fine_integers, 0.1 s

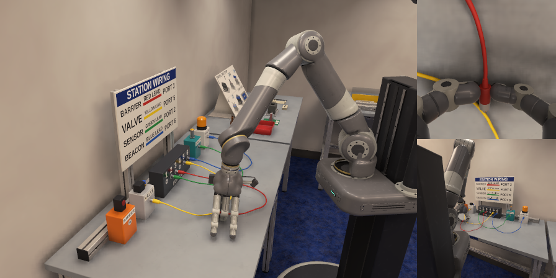R 547 67 3, 11 1 -99, 14 99 3, 10, tips 0 -19 157, 30 125 157, 0 14 160, -30 125 157. Base. Camera 694 1021 699, -9 -92 -39, -100 10 1
54684,6722,304,2139,30279,334,977,0,-1907,15691,3034,12479,15679,0,1400,15962,-3034,12471,15696,0,0,0

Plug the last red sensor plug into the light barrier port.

54619,6807,193,2135,30300,429,0,0,-1216,15340,3034,11929,16129,0,57,15210,-3034,12021,16045,0,0,-2
